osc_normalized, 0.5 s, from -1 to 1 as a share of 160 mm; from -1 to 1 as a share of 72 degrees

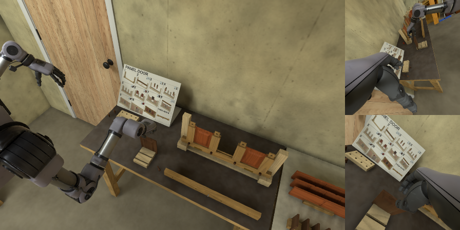R 519 -260 181, 8 0 -100, 100 5 8, 23, tips 14 28 124, 22 65 125, 5 65 125, -11 40 66, -27 37 59. L 440 260 374, 0 1 -100, -50 87 1, 96, tips 15 12 123, 26 -105 124, 5 -106 125, -16 -106 122, -40 -102 103. Base. Camera -71 -694 1141, 60 29 -74, 46 -89 2

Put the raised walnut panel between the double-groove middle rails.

[0.006, -0.006, -0.138, 0.001, -0.014, 0.000, 0.53, 0.000, 0.000, 0.000, 0.000, 0.000, 0.000, 0.000, 0.000, 0.000, 0.000, 0.000, 0.000, 0.000, 0.000, 0.000, 0.000, 0.000, 0.000, 0.000, 0.000, 0.000, -1.00, 0.000, 0.000, 0.000, 0.000, 0.000, 0.000, 0.000, 0.000, 0.000, 0.000, 0.000, 0.000, 0.000, 0.000, 0.000, 0.000, 0.000, 0.000]
